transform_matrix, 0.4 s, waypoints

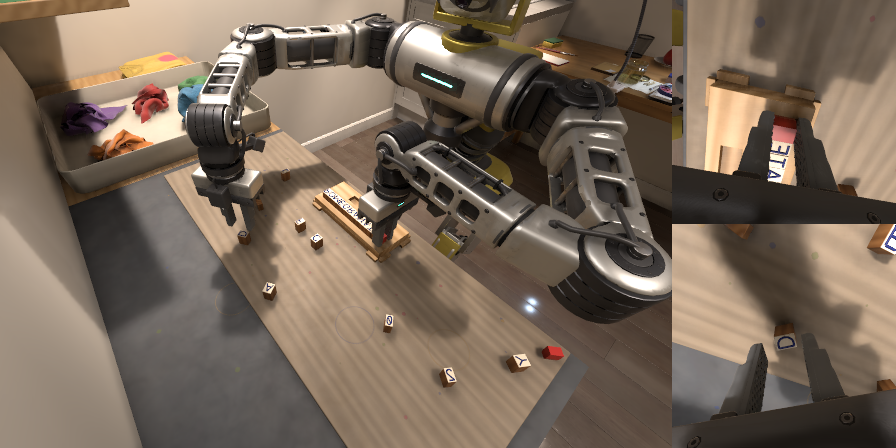R 523 -95 68, 1 0 -100, -59 81 0, 31. L 313 99 52, 0 0 -100, 100 1 0, 19. Base. Camera 640 348 513, -43 -53 -73, -78 62 2
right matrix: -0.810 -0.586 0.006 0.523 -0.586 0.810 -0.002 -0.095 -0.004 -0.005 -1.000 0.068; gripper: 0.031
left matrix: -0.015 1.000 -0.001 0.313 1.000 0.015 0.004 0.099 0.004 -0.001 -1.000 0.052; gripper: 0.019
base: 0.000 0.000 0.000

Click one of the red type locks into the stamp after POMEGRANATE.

right matrix: -0.810 -0.586 0.006 0.523 -0.586 0.810 -0.002 -0.095 -0.003 -0.005 -1.000 0.069
left matrix: -0.015 1.000 -0.001 0.313 1.000 0.015 0.004 0.100 0.004 -0.001 -1.000 0.048; gripper: 0.000
